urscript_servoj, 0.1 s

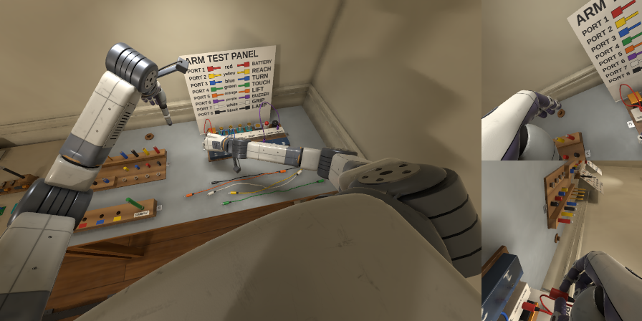R joints 29 37 -58 90 -4 -21 -10, 631 -154 111, 80 -22 -56, 31 95 7, 1, tips 18 34 106, 19 56 108, 7 45 63, -10 42 56, -22 41 51. L joints 64 7 -53 88 25 -99 53, 625 -13 356, 0 0 -100, -100 0 0, 96, tips 15 12 123, 21 -106 124, 4 -106 125, -13 -107 122, -28 -104 102. Torso joints 843. Base. Camera 112 -32 741, 48 -25 -84, -46 -89 0
servoj([0.5032, 0.6469, -1.0060, 1.5648, -0.0730, -0.3666, -0.1803]) # right
rq_move(252) # right
set_thumb([0.018, 0.034, 0.106]) # right
set_index([0.019, 0.056, 0.108]) # right
set_middle([0.007, 0.045, 0.063]) # right
set_ring([-0.010, 0.042, 0.056]) # right
set_little([-0.022, 0.041, 0.051]) # right
servoj([1.1117, 0.1203, -0.9184, 1.5362, 0.4420, -1.7279, 0.9180]) # left
rq_move(0) # left
set_thumb([0.015, 0.012, 0.123]) # left
set_index([0.021, -0.106, 0.124]) # left
set_middle([0.004, -0.106, 0.125]) # left
set_ring([-0.013, -0.107, 0.122]) # left
set_little([-0.028, -0.104, 0.102]) # left
set_torso([0.843])
set_base([0.000, 0.000, 0.0000])

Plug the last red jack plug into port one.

servoj([0.4230, 0.5755, -0.9104, 1.5354, -0.2361, -0.3883, -0.1835]) # right
rq_move(255) # right
set_thumb([0.019, 0.041, 0.103]) # right
set_index([0.019, 0.051, 0.105]) # right
set_middle([0.007, 0.045, 0.064]) # right
set_ring([-0.011, 0.042, 0.057]) # right
set_little([-0.021, 0.041, 0.050]) # right
servoj([1.1118, 0.1199, -0.9191, 1.5354, 0.4415, -1.7277, 0.9180]) # left
set_base([0.000, 0.000, 0.0001])
